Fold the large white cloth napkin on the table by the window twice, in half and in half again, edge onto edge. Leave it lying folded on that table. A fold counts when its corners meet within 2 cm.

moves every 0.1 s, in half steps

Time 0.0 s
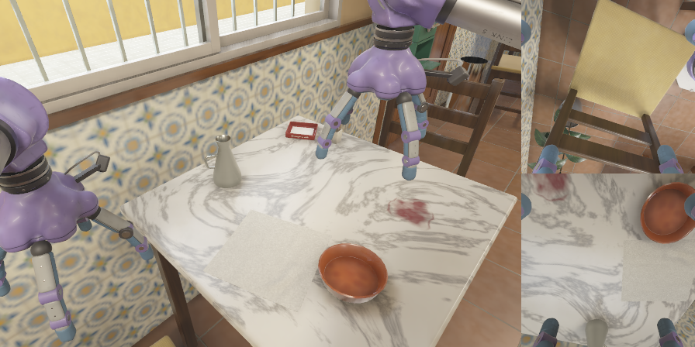C536 R552578392500600500404500471195t500390679i609500679m500609679r391500679 L421604340500600500596500529195t500610679i610500679m500390679r390500679

hold
Ri503500499r497500499
Ri513500494r487500494
Ri523500489r477500489
Ri526500486r474500486
Ri521500486r479500486
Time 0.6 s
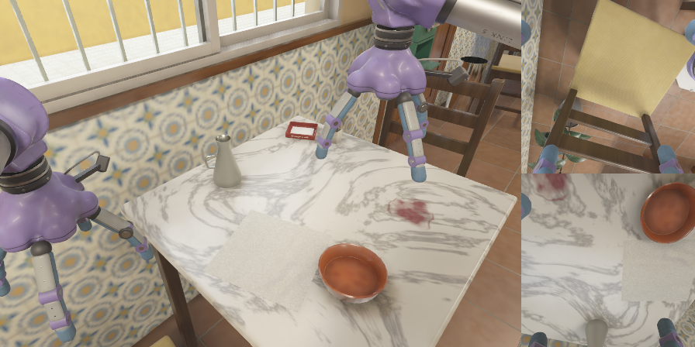C536 R552578392500600500404500471195t500390679i636500666m500609679r364500666 L421604340500600500596500529195t500610679i610500679m500390679r390500679

Ri514500489r486500489
Ri505500495r495500495
Ri506500494r494500494
Rt500501500m500499500
R490506493500504500500t500512500m500488500 L497498500
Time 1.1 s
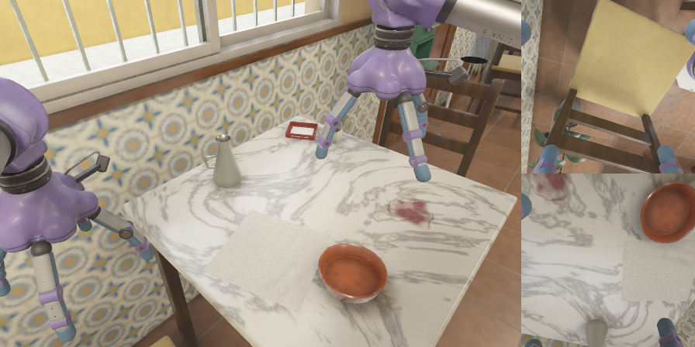C536 R552578392500600500404500471195t500391679i640500663m500608679r360500663 L421604340500600500596500529195t500610679i610500679m500390679r390500679

R474516484500510500500 L494494497
R455530473500516500500t500510499m500489499 L484490497
R439542463500522500500t500506499m500490499 L476484494500498503500
R429546460500524500500t500506500m500489500 L468478490
R426548457500526500500t500506500m500488500 L461472489500498503500
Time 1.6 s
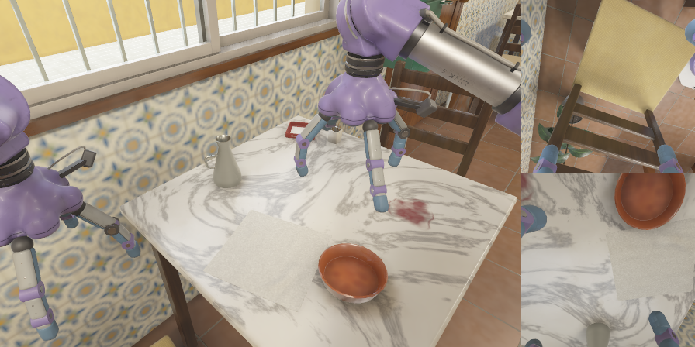C536 R538587384499600500401499489161t500408679i640500663m500588679r360500663 L415600339499600500595501530195t500610679i610500679m500390679r390500679

R428548457503526500500t500507500m500487500 L457468485500498503500
R428548457506526503500t500508500m500488500 L454464485500498503500
R428546457507526504500t500508500m500488500 L452464484500498503500
R427546456507526507500t500508500m500488500 L451460483499498504500
R427546456504524504500t500508500m500488500 L454460483499498504500
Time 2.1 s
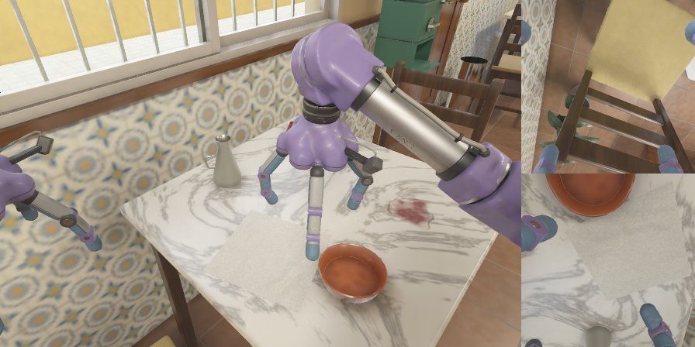C536 R520599374497600504401496511133t500419679i640500663m500571679r360500663 L404591335496600500595504531195t500610679i610500679m500390679r390500679

R428548457497524500500t500508500m500488500 L454460483500498503500
R427548458493526496500t500509500m500488500 L455462481500498503500
R427546458491526495500t500510500m500488500 L461466481500498503500
R428546457494526497500t500511500m500488500 L468470485500498503500
R428546457499526499500t500512500m500488500 L471474487500498503500
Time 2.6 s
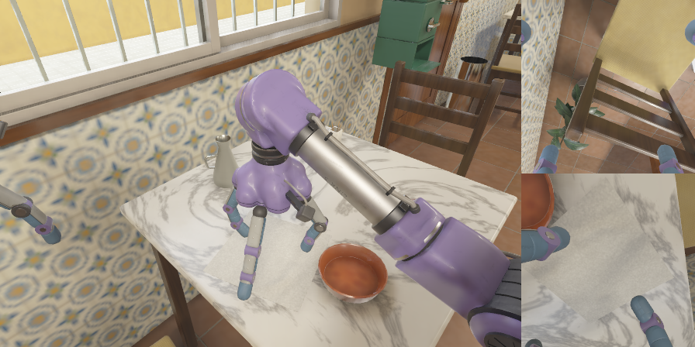C536 R499612361500600499407500537096t500436679i640500663m500551679r360500663 L392581330493600500594506533195t500610679i610500679m500390679r390500679

R437540462501522499500t500512500m500488500 L478480491
R449532470501516501500t500512500m500488500 L484486494
R468520482501510501500t500512500m500488500 L491492495
R487508491t500512500m500495500
R497500497t500512500m500494500 L500500500
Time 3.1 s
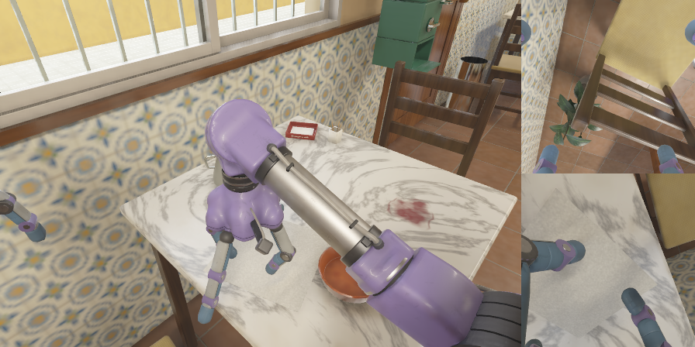C536 R490618356500600500412500547061t500455679i640500663m500536679r360500663 L389578329493600500594507533195t500610679i610500679m500390679r390500679

Rt500512500m500496500
R501500501t500505500m500498499
Rt500506498i504500496m500488496r496500496
R500504500t500504500i506500495m500499500r494500495
R501516501500502500500t500506498i504500496m500492497r496500496
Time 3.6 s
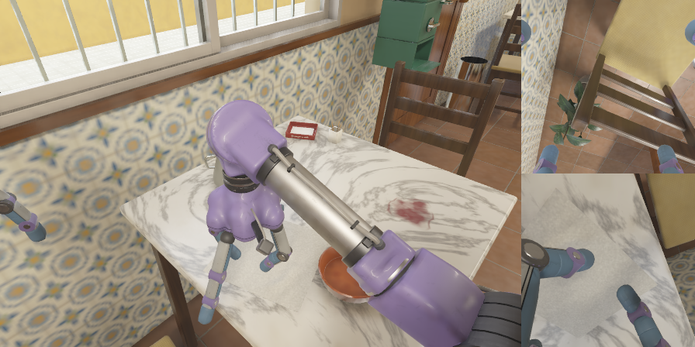C536 R490619356500600500411500547042t500466678i640500663m500528677r360500663 L389578329493600500594507533195t500610679i610500679m500390679r390500679

R501532501t500502501i506500495m500504502r494500495
R501550501t500500501
R500560500m500505502
R501552499
R501538499
